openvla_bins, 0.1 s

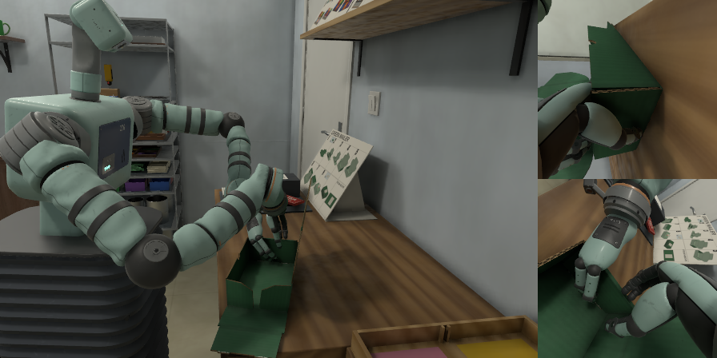R 29 153 930, 19 95 24, 15 -27 95, 39, tips 13 13 105, 17 65 105, 3 65 105. L 6 204 976, 60 79 13, 4 -18 98, 7, tips 13 -30 104, 18 -49 105, 3 -51 105. Camera 1276, 2 -96 -27

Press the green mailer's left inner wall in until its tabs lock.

128 129 128 128 128 128 125 128 128 128 128 128 128 128 128 128 128 128 128 128 128 128 0 128 128 128 128 128 128 128 128 128
